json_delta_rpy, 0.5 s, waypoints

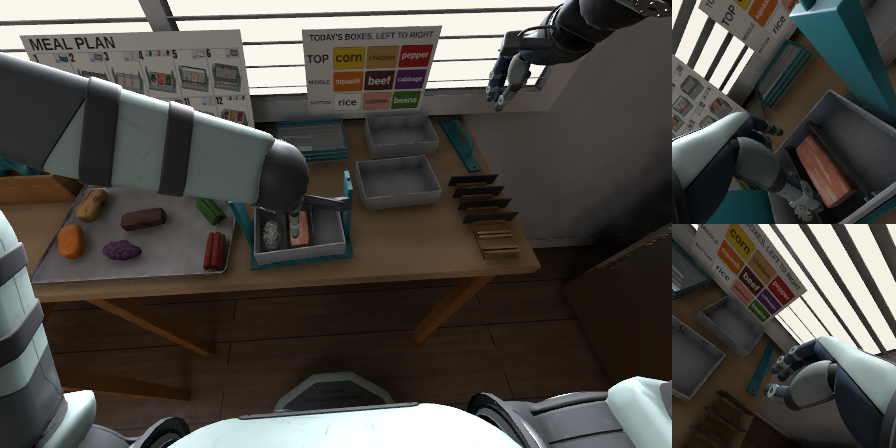R 540 -303 237, 0 0 -100, 99 -10 0, 13, tips 13 27 104, 20 52 105, 5 52 106, -8 34 55. L 453 56 74, -1 4 -100, -99 -12 1, 59, tips 12 10 103, 12 -86 105, 5 -37 55, -8 -35 49. Base. Head -4 55. Camera 124 -6 502, 57 -4 -82, -7 -100 0

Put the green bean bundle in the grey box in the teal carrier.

{"right": {"position": {"x": 1.6, "y": 0.5, "z": -0.8}, "rotation": {"roll": -0.1, "pitch": 0.0, "yaw": 0.0}, "thumb": {"thumb_x": -0.4, "thumb_y": -0.7, "thumb_z": 0.0}, "index": {"index_x": 0.0, "index_y": -0.2, "index_z": 0.8}, "middle": {"middle_x": 0.0, "middle_y": 0.1, "middle_z": 0.0}, "ring": {"ring_x": 0.0, "ring_y": 0.0, "ring_z": 0.1}}, "left": {"position": {"x": 76.3, "y": 84.1, "z": -0.7}, "rotation": {"roll": -2.4, "pitch": -0.5, "yaw": 16.1}, "grip": 0.75, "thumb": {"thumb_x": 0.0, "thumb_y": 1.0, "thumb_z": -0.3}, "index": {"index_x": 0.5, "index_y": -1.9, "index_z": -0.3}, "middle": {"middle_x": 0.0, "middle_y": 0.4, "middle_z": 6.4}, "ring": {"ring_x": 0.0, "ring_y": 1.4, "ring_z": 6.0}}, "base": {"forward": 0.0, "left": 0.2, "turn_left": 0.0}}
